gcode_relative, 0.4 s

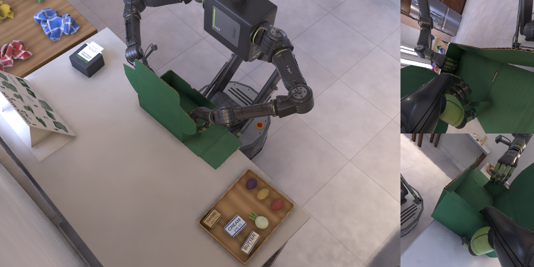R 435 -109 799, 3 1 -100, -5 100 1, 4, tips 16 39 122, 21 57 124, 4 58 124, -13 58 121, -27 57 109. L 450 190 857, 41 -13 -90, 28 96 -1, 32, tips 15 -25 123, 23 -73 125, 4 -70 125, -13 -71 122, -28 -72 110. Base. Camera 1149 892 2506, -36 -35 -87, -72 70 1

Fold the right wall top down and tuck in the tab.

T1 G91 G1 X-0.3 Y0.0 Z0.2 A0.0 B0.0 C0.0 S0.0
T2 G91 G1 X-29.3 Y-22.3 Z40.5 A0.7 B0.9 C-7.5 S30.1
T2 M100 (thumb) -0.1 -8.4 -0.5
T2 M100 (index) -1.2 5.5 -0.6
T2 M100 (middle) -0.1 3.6 0.4
T2 M100 (ring) 0.0 5.3 -0.3
T2 M100 (little) 0.1 0.9 -0.6
